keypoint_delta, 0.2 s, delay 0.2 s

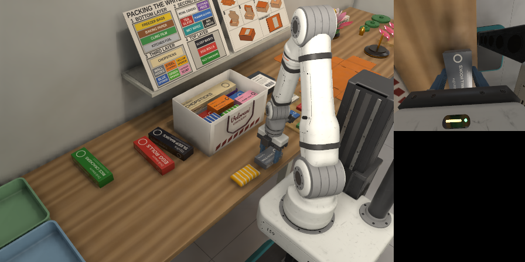R 283 955 961, 0 100 -1, 65 -1 -76, 58. Base. Camera 986, 0 65 76, 100 0 0

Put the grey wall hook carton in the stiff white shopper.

R500456499506500495495500507 B500500500
